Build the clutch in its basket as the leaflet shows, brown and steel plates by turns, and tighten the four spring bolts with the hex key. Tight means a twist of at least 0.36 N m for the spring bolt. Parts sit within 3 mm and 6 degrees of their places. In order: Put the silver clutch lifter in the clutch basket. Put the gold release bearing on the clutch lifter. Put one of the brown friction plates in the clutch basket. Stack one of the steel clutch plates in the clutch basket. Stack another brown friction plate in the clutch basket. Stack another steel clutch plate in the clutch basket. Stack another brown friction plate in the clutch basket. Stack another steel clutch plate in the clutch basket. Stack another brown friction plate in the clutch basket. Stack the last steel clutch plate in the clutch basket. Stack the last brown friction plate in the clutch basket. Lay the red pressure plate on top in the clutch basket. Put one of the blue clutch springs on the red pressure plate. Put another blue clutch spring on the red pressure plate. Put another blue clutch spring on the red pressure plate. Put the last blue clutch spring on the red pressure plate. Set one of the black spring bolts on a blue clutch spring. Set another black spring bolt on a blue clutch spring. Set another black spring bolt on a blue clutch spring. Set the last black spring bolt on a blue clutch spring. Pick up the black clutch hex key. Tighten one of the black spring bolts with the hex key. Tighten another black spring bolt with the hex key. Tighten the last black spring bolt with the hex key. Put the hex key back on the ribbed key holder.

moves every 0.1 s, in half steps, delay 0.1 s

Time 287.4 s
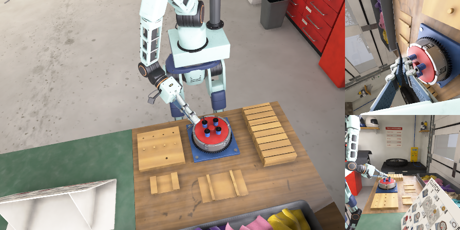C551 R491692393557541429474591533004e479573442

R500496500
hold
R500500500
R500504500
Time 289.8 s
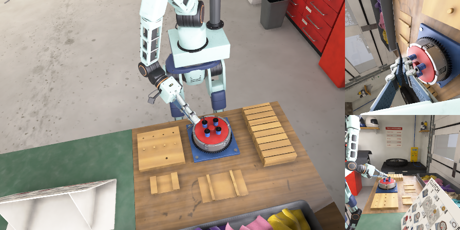C551 R492692393557542429474591533004e479573442

R502496496500488502500
R504496492500478500500
R504500492500472500500
R504502494500472500500
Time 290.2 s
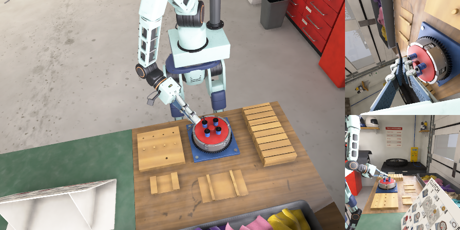C551 R492691392563542435470591530004e479573442

R504500492500474500500
R504500492500474500500
R506502492500472500500
R504504492500476500500
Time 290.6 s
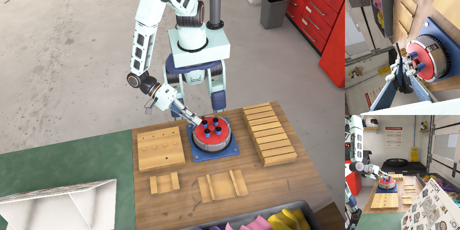C551 R493691390575542450465591524004e478577439

R504506496500484500500
R502506498
R500506500
hold
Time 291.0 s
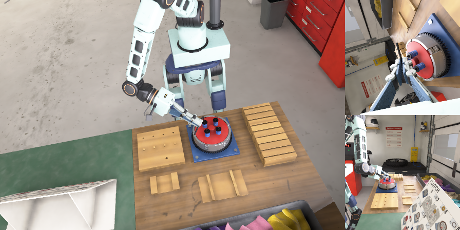C551 R494692389581542460463591519004e478580436

hold
R500500500
R500496500
R504494500
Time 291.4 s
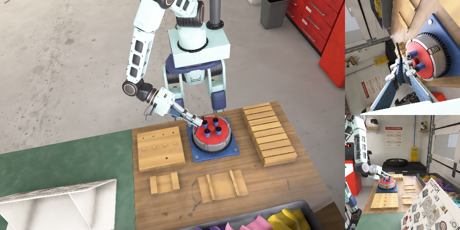C551 R494692389581542459462591519004e478580436

R506494498
hold
hold
hold
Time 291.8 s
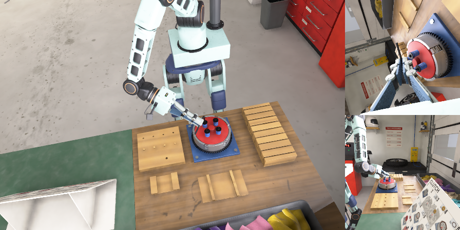C551 R495691389581543459462590519004e479579437

R502500500
R502502498
R502502498
R502504500
R500506500
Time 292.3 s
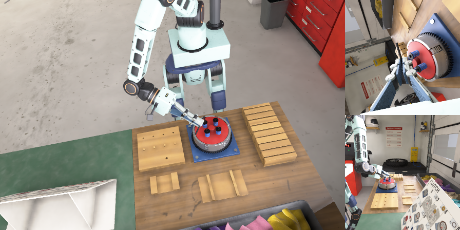C551 R495691388581543459462591519004e479579437

R500506500
R500506500
R500508500
hold
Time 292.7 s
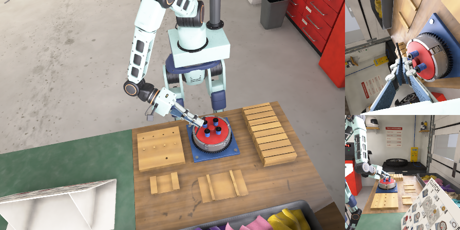C551 R496692388581542459463591519004e478580436

hold
R500504500
R500504498
R500504496500492502500
R502504494498488502500
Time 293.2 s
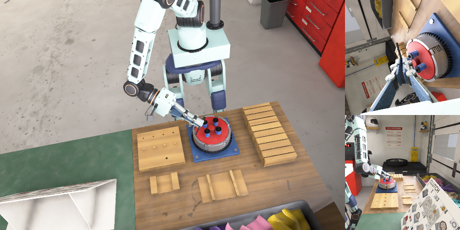C551 R496692388581542459463591519004e478580436

R500504498498498502500
R498506502498512502500
R496506504498516502500
R496506502500512502500
